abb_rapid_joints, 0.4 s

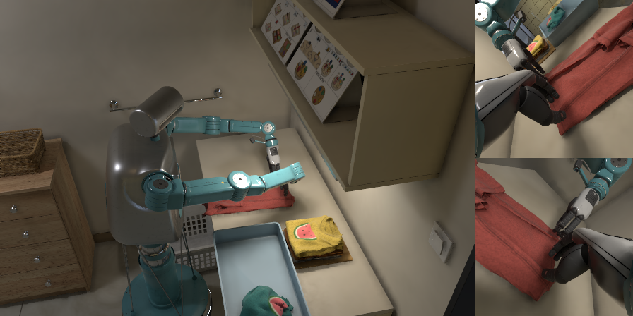R joints 86 -5 -77 19 109 -67 -73, 624 10 57, 0 3 -100, 7 100 3, 30, tips 15 24 124, 21 69 125, 4 69 125. L joints 75 23 -60 53 96 -74 -67, 607 139 57, 0 -3 -100, -8 100 -3, 30, tips 15 -24 124, 21 -69 125, 4 -69 125. Torso joints 262. Base. Camera 150 -1434 1378, 14 79 -60, 98 -20 -3
T_ROB_R: MoveAbsJ [86.0,-5.0,-76.5,18.6,109.5,-66.9,-73.3], vmax, fine, tool0;
T_ROB_R: g_MoveTo 30.3;
T_ROB_R: Set_thumb [14.9,24.1,124.1];
T_ROB_R: Set_index [21.1,69.4,125.2];
T_ROB_R: Set_middle [4.2,69.3,124.9];
T_ROB_L: MoveAbsJ [75.3,23.2,-59.8,52.5,95.7,-74.2,-67.0], vmax, fine, tool0;
T_ROB_L: g_MoveTo 30.1;
T_ROB_L: Set_thumb [15.0,-24.2,124.2];
T_ROB_L: Set_index [21.0,-69.1,125.2];
T_ROB_L: Set_middle [4.1,-69.5,125.3];
Set_torso [261.6];
Set_base [0.0,0.0,0.0];

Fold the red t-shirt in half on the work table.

T_ROB_R: MoveAbsJ [85.7,-8.3,-75.3,11.3,109.3,-67.5,-77.8], vmax, fine, tool0;
T_ROB_R: g_MoveTo 30.1;
T_ROB_R: Set_thumb [15.0,23.9,124.2];
T_ROB_R: Set_index [21.0,69.5,125.1];
T_ROB_R: Set_middle [4.2,69.2,125.0];
T_ROB_L: MoveAbsJ [74.7,22.0,-60.3,51.0,94.9,-73.3,-67.3], vmax, fine, tool0;
T_ROB_L: Set_thumb [15.0,-24.4,124.3];
T_ROB_L: Set_index [21.0,-69.3,125.3];
T_ROB_L: Set_middle [4.1,-69.4,125.3];
Set_torso [262.7];
Set_base [-0.3,0.0,0.0];
